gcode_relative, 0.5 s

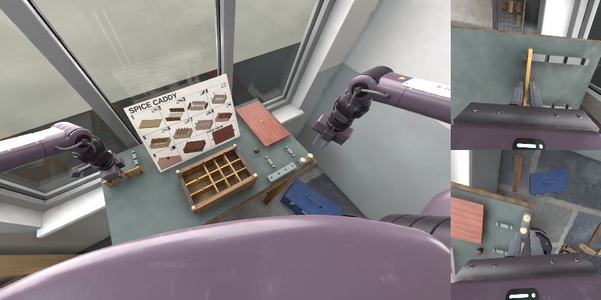R 434 -441 151, 0 0 -100, -77 -64 0, 17. L 464 377 47, 0 1 -100, 94 35 0, 11. Base. Camera 124 -11 711, 52 -8 -85, -15 -99 0

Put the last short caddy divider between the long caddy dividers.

T1 G91 G1 X0.4 Y0.0 Z-0.1
T2 G91 G1 X0.4 Y-0.1 Z15.6 A0.0 B0.0 C0.0 S0.4
